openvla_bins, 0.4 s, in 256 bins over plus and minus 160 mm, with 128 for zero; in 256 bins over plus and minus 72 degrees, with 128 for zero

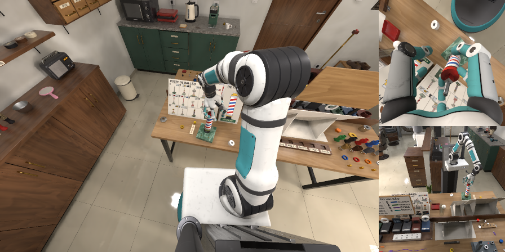R 168 -76 798, 33 63 70, -79 -21 57, 73, tips 0 -44 147, 42 -13 147, 27 36 147, -27 36 146, -42 -14 147. Base. Camera 888, 0 -54 -84

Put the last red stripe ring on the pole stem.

132 132 130 128 128 128 118 128 121 128 134 126 128 132 134 129 123 135 128 121 125 128 128 128 128
